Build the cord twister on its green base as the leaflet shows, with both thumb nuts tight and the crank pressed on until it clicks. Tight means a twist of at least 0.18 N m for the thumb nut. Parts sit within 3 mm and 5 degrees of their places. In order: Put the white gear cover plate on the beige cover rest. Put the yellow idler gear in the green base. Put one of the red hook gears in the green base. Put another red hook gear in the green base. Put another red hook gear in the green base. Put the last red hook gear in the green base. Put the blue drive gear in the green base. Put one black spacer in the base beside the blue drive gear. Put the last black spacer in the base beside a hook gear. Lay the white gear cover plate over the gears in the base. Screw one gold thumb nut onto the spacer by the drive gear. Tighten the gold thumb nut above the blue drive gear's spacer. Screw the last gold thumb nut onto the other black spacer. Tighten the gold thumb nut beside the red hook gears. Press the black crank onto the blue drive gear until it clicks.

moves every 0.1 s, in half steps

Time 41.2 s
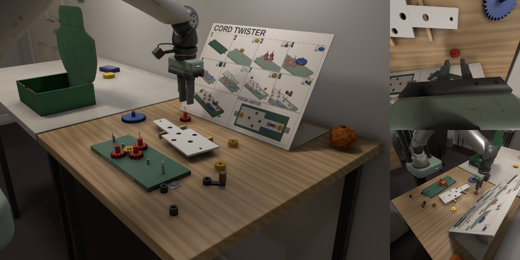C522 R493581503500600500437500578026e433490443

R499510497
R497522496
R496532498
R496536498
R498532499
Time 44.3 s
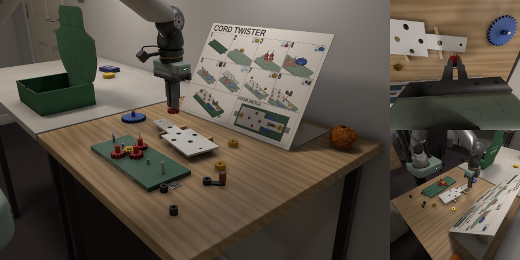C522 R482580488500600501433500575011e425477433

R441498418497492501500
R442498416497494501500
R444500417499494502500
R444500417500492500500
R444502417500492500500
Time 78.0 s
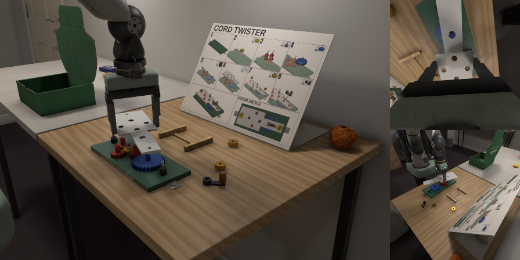C522 R464577440500600500410500456088e409459401

R484506488500442500500
R490510493500464500500
R496512498500482500500
R500508500
hold
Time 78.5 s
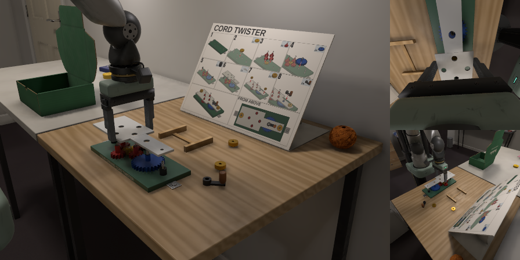C522 R463579439500600500424500435088e409459400

hold
R500500500
hold
R500504500
R500510500
R500514500
R500514500
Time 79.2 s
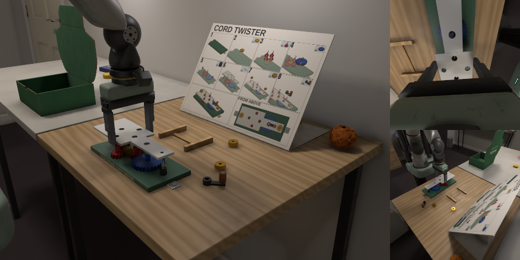C522 R463581439500600500424500436088e411459400

R500512500
R500510500
R500508500
hold
hold
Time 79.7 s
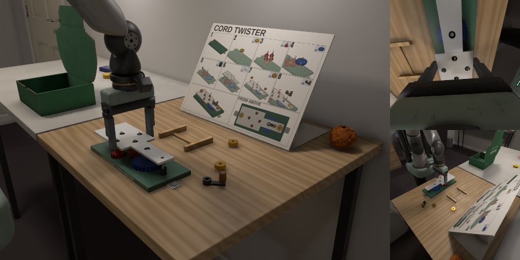C522 R463584439500600500423500436088e413460401

R498500499
hold
hold
R502502501
R503506499
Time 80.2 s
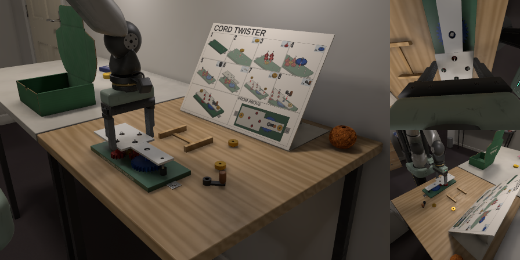C522 R463584439500600500423500436088e413460401

R501508498500498500500
R500508500
R499506502
R500506500
R500504500
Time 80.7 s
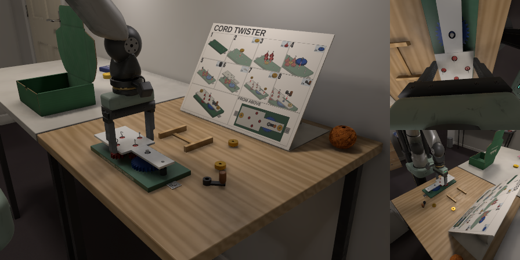C522 R463586439500600500424500435088e414460402

hold
hold
R500506500
R500512500
R500510500
R500508500500500500514
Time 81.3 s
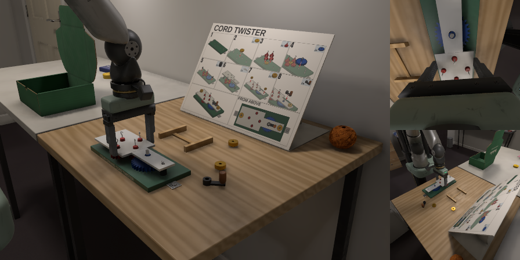C522 R463588439500600500424500435088e415461403

hold
R500506500
hold
R500498500
R500486500
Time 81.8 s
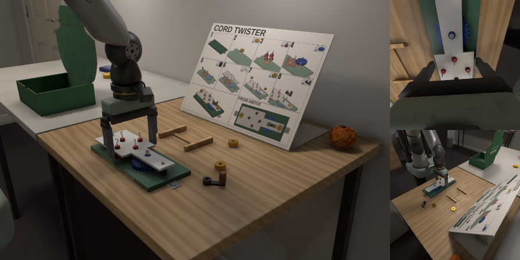C522 R463589439500600500424500435102e416461403

R502470501
R512458497
R531456490
R560468484
R587484479500498500460
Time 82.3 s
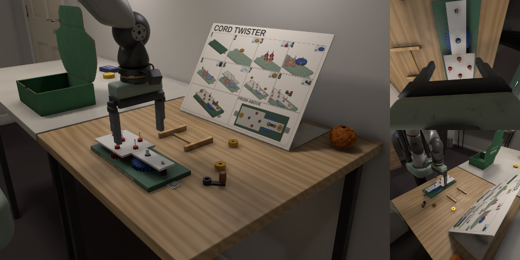C522 R468580437500600500424500435102e414460400

R602498475500498500460
R603504473500498500460
R600506474500498500482
R600508474
R597508472
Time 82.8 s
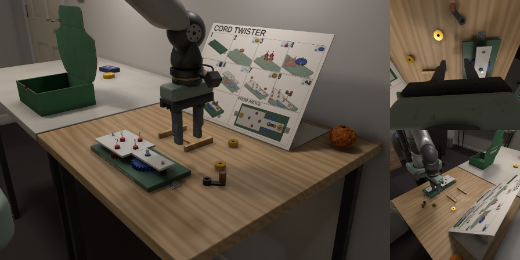C522 R498580430499600500425500434044e432468399

R587506474
R564504481
R540502490501498498500
R520500496
hold
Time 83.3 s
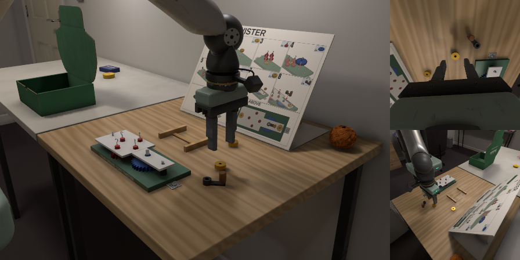C522 R514581425500600501426500433044e441475398

hold
hold
R497514501
R497530501
R497542501
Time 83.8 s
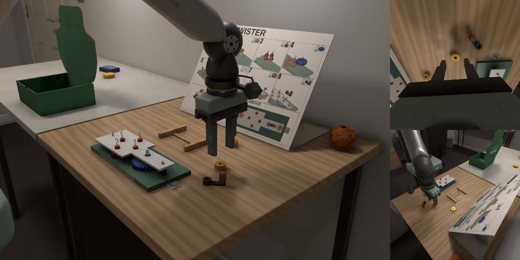C522 R513585426500600501426500433044e443476398

R497544501
R498540499
R500532500
R500520500
R498510499
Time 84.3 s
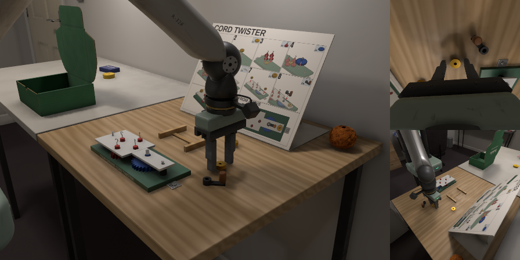C522 R513594426500600501426500433044e446480399

R500504500
R500502500
hold
R501500498500500500460
R500500500500500500460
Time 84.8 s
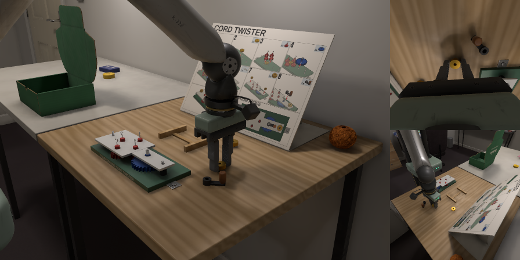C522 R513594426500600500426500433025e447480399

R500500500500500500471
hold
R500498500
R500488500
R500476500
R500464500
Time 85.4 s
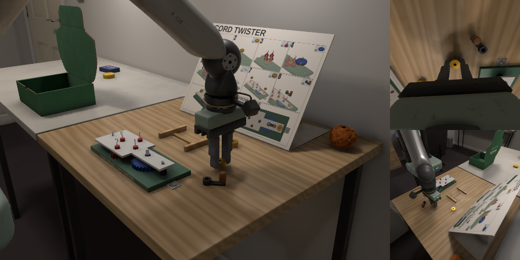C522 R513592426500600501426500433025e446479399

R498456499
R498458499
R500470500
R502486501
hold
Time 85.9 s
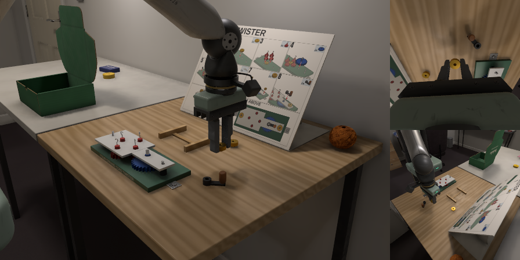C522 R513583426500600501426500433025e442475398

hold
R492500498500496500500
R482498496500492500500
R467494489500484500500
R455492483500476500500
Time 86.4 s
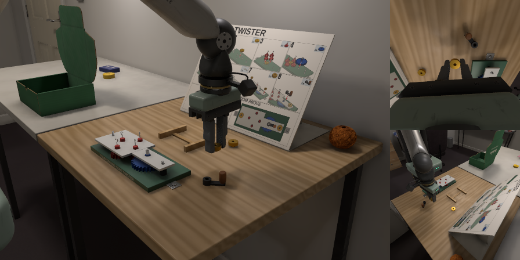C522 R510582425500600501429500430025e439473397

R448490480500470500500
R444488483499468502500
R440488481499468502500
R439490480500468500500
R441492479500468500500
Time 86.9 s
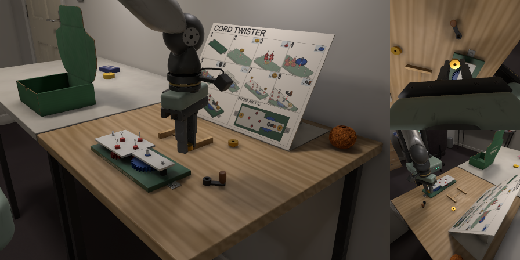C522 R493579419500600500455500411025e427465392

R443494480499470502500
R454502485499476502500
R467510489500482500500
R485516495500488500500
R495518497
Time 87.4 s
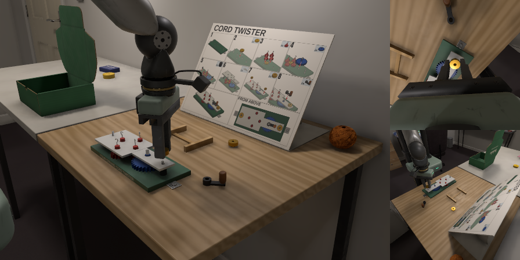C522 R482581415500600500475500403025e420462390

R500512500
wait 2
R500500500
hold
R500504500
R500508500
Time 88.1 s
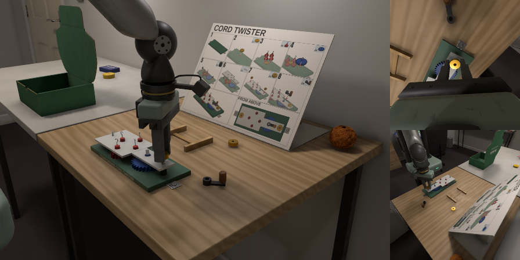C522 R482583415500600500475500403025e421462390

R500510500
R500510500
R500512500
R500510500
R500506500
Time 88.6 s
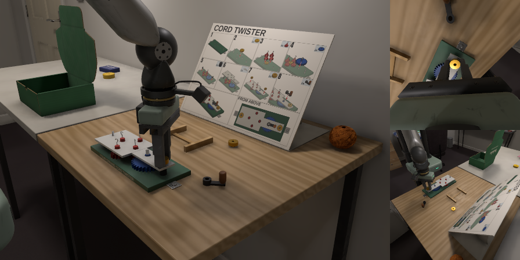C522 R482585415500600500475500403025e423463390

hold
hold
R500506500500546500500
R500506500500594500500
R500506500500608500500
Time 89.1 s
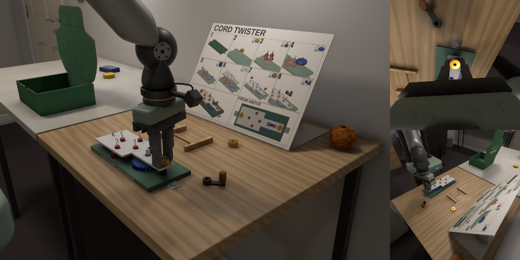C522 R482585415500600500435500424025e423463392

R500506500500608500500
R500506500500610500500
R498506499502610501500
R498506499502610501500
R498506499500610500500
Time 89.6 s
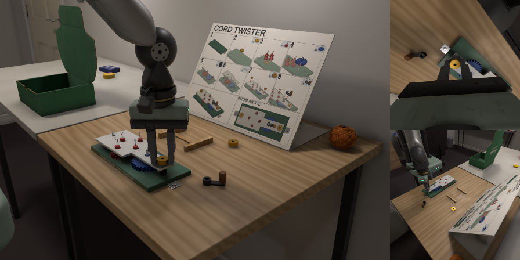C522 R482585415500600501401500517025e421463397

R498506499499610502500
R498506499499610502500
R498506499500608500500
R499506502500610500500
R500504500500610500500
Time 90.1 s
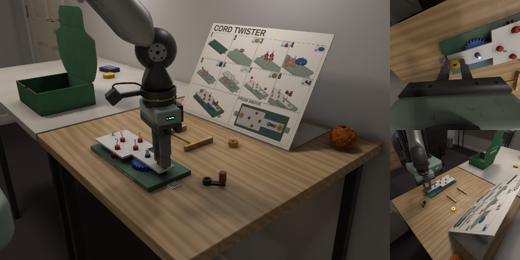C522 R482585415500600500465500594025e419463403

R500504500500608500500
R500504500502608501500
R500504500500610500500
R500504500500610500500
R500504500500608500500
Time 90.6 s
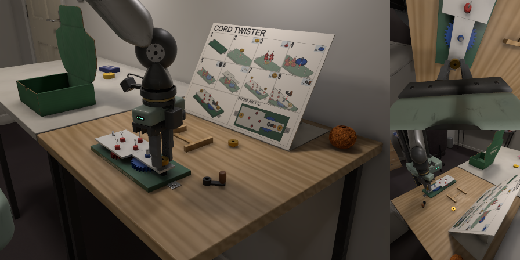C522 R482585415500600500563500578025e418463409

R500504500500608500500
R500504500500610500500
R500504500500610500500
R500504500500608500500e494508537
R500504500500610500500
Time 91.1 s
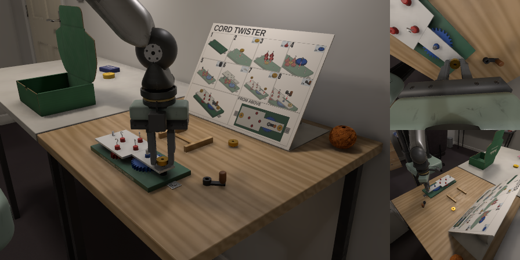C522 R482586415500600500599500485025e417465416

R500504500500610500500
R500504500500608500500
R500504500500600500500
R500504500500564500500
hold
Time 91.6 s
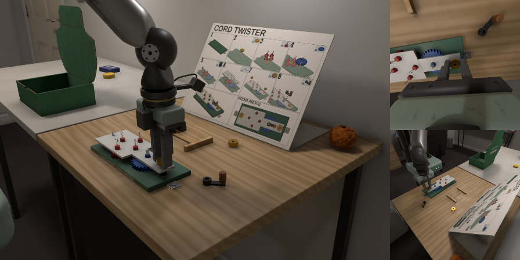C522 R482586415500600500559500419025e415467425

hold
hold
R500504500500500500515
R500504500500500500509
hold
hold
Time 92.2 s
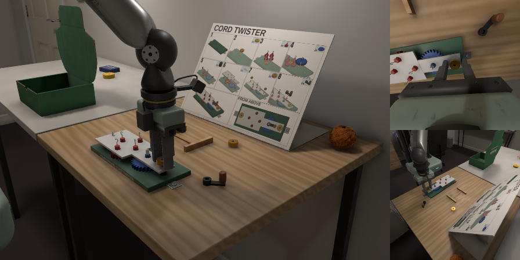C522 R482586415500600500558500419034e415468425

R500498500500476500500
R500498500500432500500
R501500498500402500500
R500500500500392500500
R500500500500392500500
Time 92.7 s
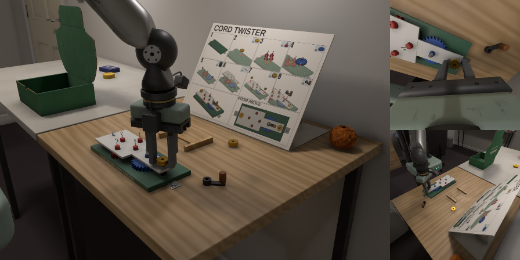C522 R482586415500600500596500471034e416465419

R500500500500392500500
R500500500500392500500
R500500500500394500500
R500500500500392500500
R500498500500392500500
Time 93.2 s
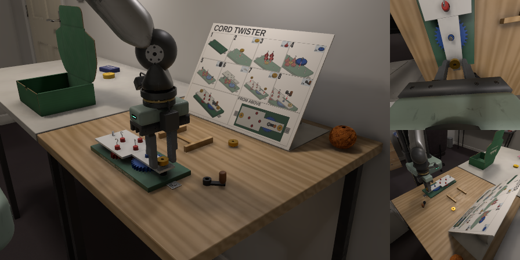C522 R482586415501600500573500568034e418464411

R500498500500392500500
R499500502499392502500
R500500500499392502500
R500500500500394500500
R500498500500394500500
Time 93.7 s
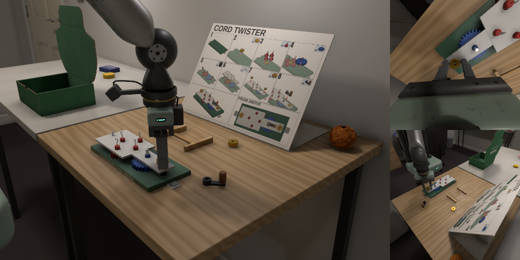C522 R482586415500600500488500599034e419463405

R500500500500392500500
R500500500500392500500
R500500500500392500500
R500500500500392500500
R500500500500392500500
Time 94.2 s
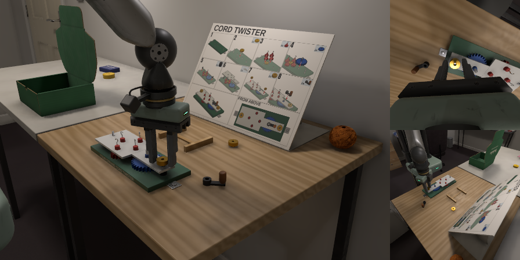C522 R482586415500600500408500540034e421463399

R500500500500392500500
R500500500500394500500
R500500500500394500500
R498500499500392500500
R498500499500392500500
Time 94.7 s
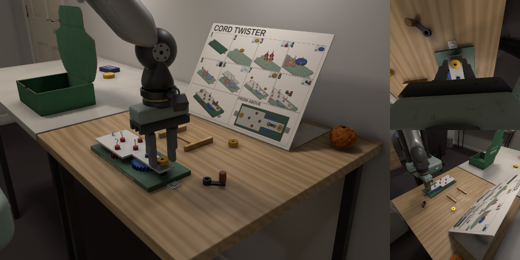C522 R482585415500600500425500433034e422463393

R500500500500392500500
R500500500500416500500
R500500500500462500500
hold
R500500500500500500500
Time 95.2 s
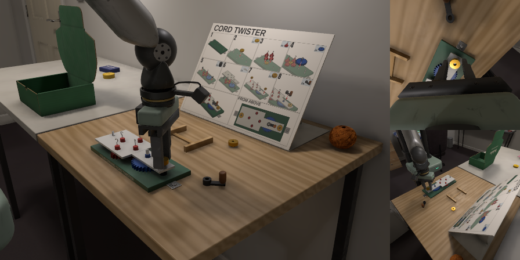C522 R482586415500600500475500403034e423463390

R500500500500500500466
hold
hold
hold
R500500500500526500500
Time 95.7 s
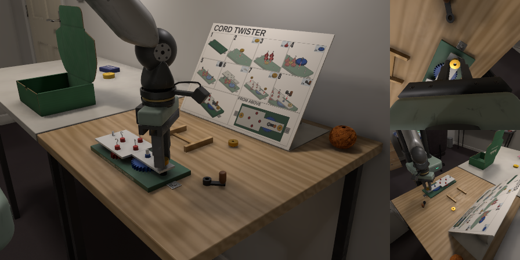C522 R482585415500600500475500403025e423463390

R500500500500570500500
R500500500500598500500
R500500500500606500500
R500502500500608500500
R500502500500608500500
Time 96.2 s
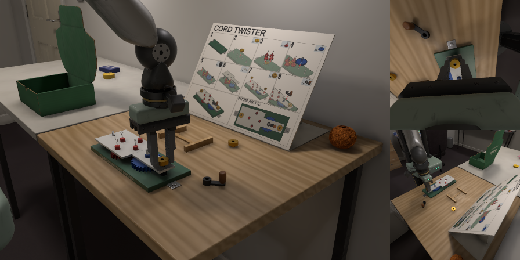C522 R482586415500600500415500447025e422463395

R501502498500608500500
R501502498500608500500
R501502498500608500500
R500502500500608500500
R500502500500608500500
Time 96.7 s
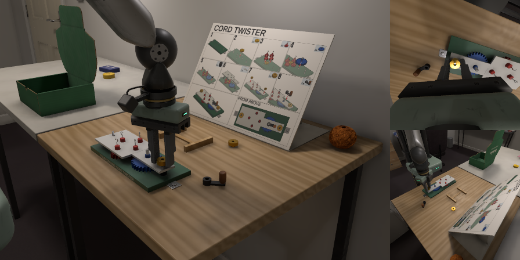C522 R482586415500600500417500556025e420463400

R500502500500608500500
R500502500500608500500
R500502500500608500500
R500502500500608500500
R500502500500606500500
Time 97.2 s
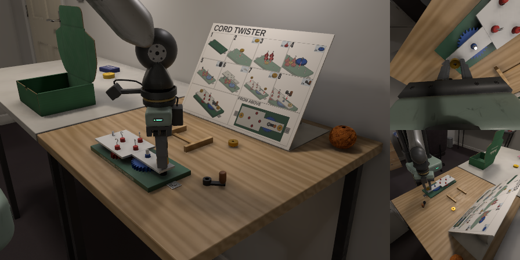C522 R482586415500600500506500600025e419463406

R500502500500608500500
R500502500500608500500
R500502500500608500500
R500502500500608500500
R500502500500608500500
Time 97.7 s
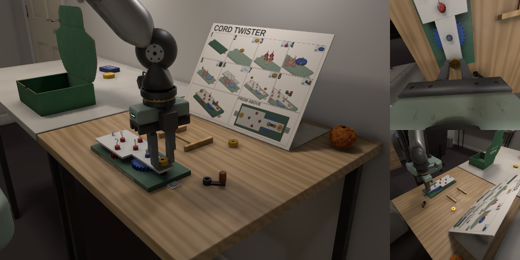C522 R482586415500600500584500554025e418464412

R500502500500608500500
R500502500500608500500
R500502500500606500500e493510539
R500502500500606500500
R500502500500608500500
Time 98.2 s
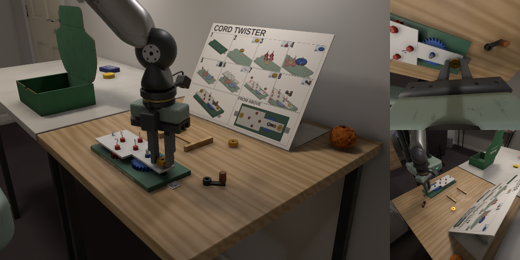C522 R482586415500600500584500446025e416466421

R500502500500584500500
R500502500500538500500
R500502500500508500500
hold
hold
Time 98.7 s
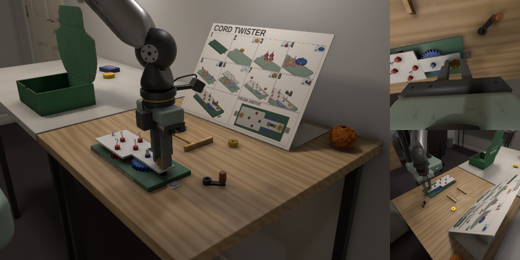C522 R482586415500600500558500418025e415467425

R502502501500500500514
R500502500500500500509
hold
R500500500
R500500500500474500500
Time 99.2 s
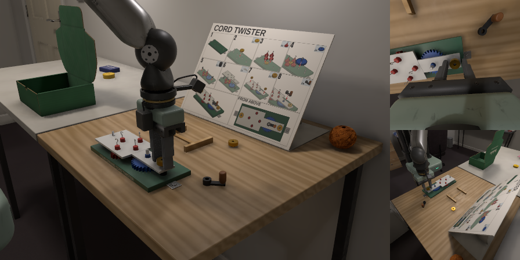C522 R482586415500600500558500418034e415467425

R500500500500430500500
R500498500500402500500
R500500500500394500500
R500500500500392500500
R500500500500392500500
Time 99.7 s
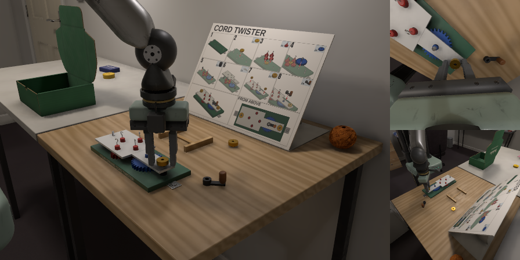C522 R482586415500600500600500502034e417465417

R500498500500392500500
R500500500500392500500
R502500501500392500500
R500500500500392500500
R500500500500394500500
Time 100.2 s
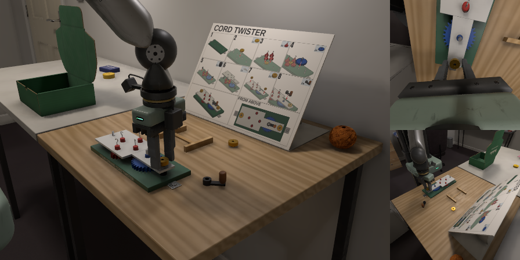C522 R482586415501600500557500582034e418463409

R500500500500394500500
R500500500500392500500
R498498499500392500500
R500500500500392500500
R500500500500392500500
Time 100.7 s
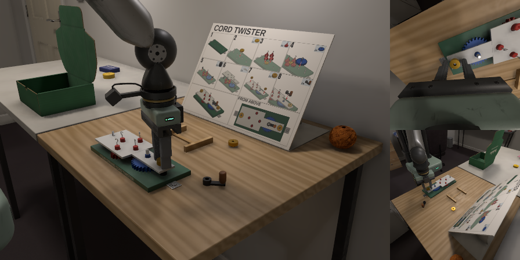C522 R482586415500600501459500591034e420463403

R501500498500392500500
R500500500500392500500
R500500500500392500500
R500500500500392500500
R500500500500394500500
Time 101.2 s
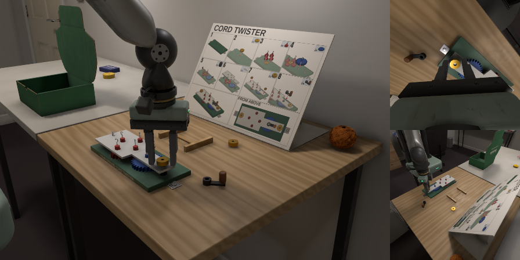C522 R482586415500600501400500500034e421463398

R500500500500394500500
R500500500500392500500
R500500500500392500500
R500500500500392500500
R500500500501392498500
